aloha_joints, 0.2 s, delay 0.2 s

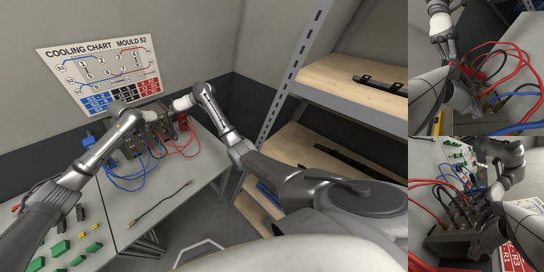R joints 46 12 -4 80 63 -80 -90, 784 -70 230, 58 30 -76, -28 95 16, 9, tips 17 32 122, 18 69 124, 7 47 80, -11 43 71. L joints 49 27 -40 92 45 -67 -19, 744 65 190, 31 13 -94, -39 92 0, 0, tips 18 -40 123, 19 -61 124, 7 -48 67, -11 -46 60. Torso joints 873. Base. Camera 133 -26 712, 65 -22 -73, -32 -95 0
[0.848, 0.467, -0.706, 1.606, 0.794, -1.173, -0.338, 0.00, 0.018, -0.040, 0.123, 0.019, -0.061, 0.124, 0.007, -0.048, 0.067, -0.011, -0.046, 0.060, 0.804, 0.211, -0.074, 1.397, 1.105, -1.397, -1.568, 0.09, 0.017, 0.032, 0.122, 0.018, 0.069, 0.124, 0.007, 0.047, 0.080, -0.011, 0.043, 0.071, 0.873, 0.000, 0.000, 0.000]

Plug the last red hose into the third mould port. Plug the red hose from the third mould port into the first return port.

[0.841, 0.469, -0.707, 1.627, 0.786, -1.181, -0.329, 0.00, 0.020, -0.059, 0.114, 0.022, -0.044, 0.115, 0.007, -0.048, 0.067, -0.011, -0.046, 0.060, 0.800, 0.211, -0.074, 1.408, 1.103, -1.399, -1.563, 0.09, 0.017, 0.032, 0.122, 0.018, 0.069, 0.123, 0.007, 0.047, 0.079, -0.011, 0.043, 0.071, 0.873, 0.000, 0.000, 0.000]
